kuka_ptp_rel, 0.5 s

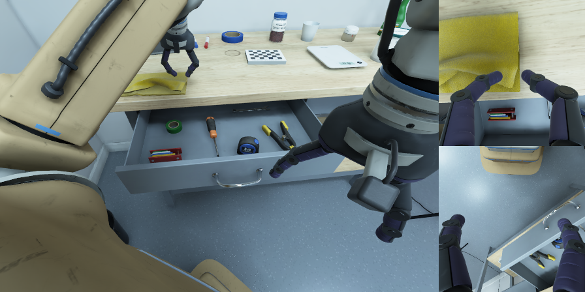R joints 139 -11 -89 87 -84 45 100, 284 12 258, 0 0 -100, 0 100 0, 126, tips 0 -74 146, 0 74 147. L joints 126 -7 107 77 65 29 -37, 482 514 212, 17 26 -95, 66 -75 -9, 26, tips 0 21 146, 0 -21 147. Torso joints 375. Camera 98 51 496, 53 42 -74, 62 -79 0

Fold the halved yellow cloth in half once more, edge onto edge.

R: PTP_REL {A1 0.00, A2 -0.03, A3 -0.05, A4 -0.07, A5 0.01, A6 0.02, A7 -0.07}
L: PTP_REL {A1 -2.03, A2 0.72, A3 1.34, A4 -7.23, A5 -0.31, A6 6.79, A7 3.58}
L: GRIP(26.0)
